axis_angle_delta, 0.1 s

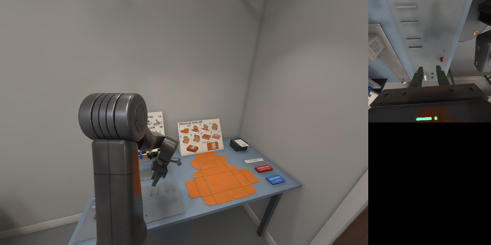R 378 -234 158, 17 40 -90, -93 36 -1, 33. Camera -97 -59 707, 71 -58 -40, -63 -78 0

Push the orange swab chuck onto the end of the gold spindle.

position: -2.5 3.7 -3.1; rotation: 0.94 -0.34 -0.08 6.4
